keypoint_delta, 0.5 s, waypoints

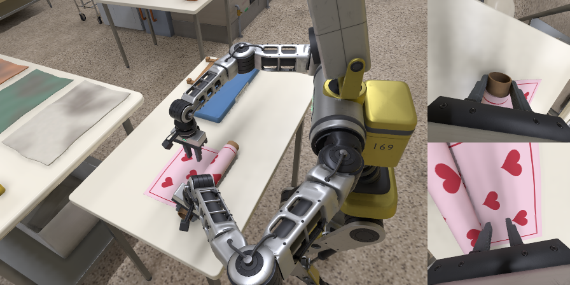R -171 792 718, 1 100 1, -86 0 51, 30. L -189 816 506, -37 91 21, -78 -42 45, 47. Base. Camera 1668, -9 71 70, 99 13 0

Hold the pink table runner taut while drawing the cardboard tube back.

R483530486498500500498500500 L521500488507504496495497502 B499500500
